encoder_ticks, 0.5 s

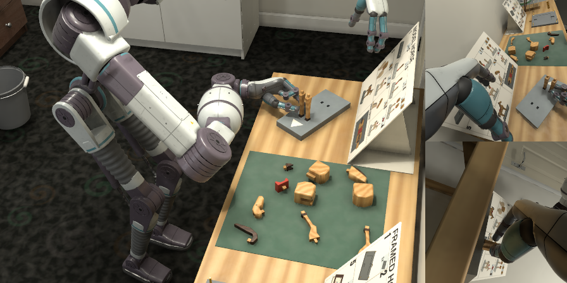R joints 80 13 -112 113 -42 -95 23, 563 161 56, 93 -35 -14, 37 91 18, 2, tips 20 42 153, 24 74 155, 9 56 79. L joints 78 57 -37 94 94 -83 -17, 715 336 249, -21 -10 -97, -66 75 6, 119, tips 21 14 152, 30 -130 154, 6 -130 154. Torso joints 466. Camera 1038 -1330 1290, -35 66 -66, 91 41 -7
2954,2191,778,3333,1569,964,2312,2,20,42,153,24,74,155,9,56,79,2931,2695,1624,3114,3118,1100,1855,119,21,14,152,30,-130,154,6,-130,154,466

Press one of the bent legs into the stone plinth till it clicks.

2893,2220,833,3413,1558,950,2301,13,21,36,153,24,81,155,9,57,90,2932,2694,1624,3115,3117,1099,1856,119,21,13,152,30,-130,154,6,-130,154,466
